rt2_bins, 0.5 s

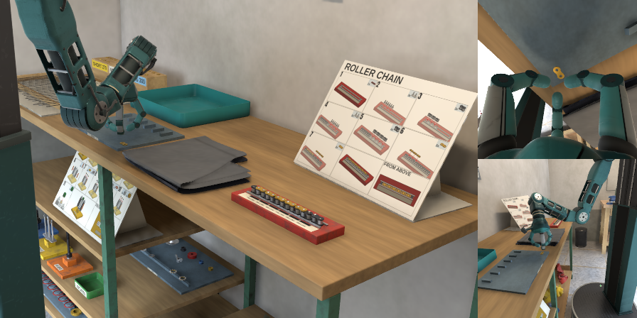R 452 103 44, 0 0 -100, 8 -100 0, 26, tips 0 -21 137, 18 11 136, -18 11 137. Base. Camera -835 -966 551, 83 45 -33, 49 -87 3

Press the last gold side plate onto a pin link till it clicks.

0 128 128 126 129 128 128 210 128 128 128 128 128 128 128 128 128 128 128 128
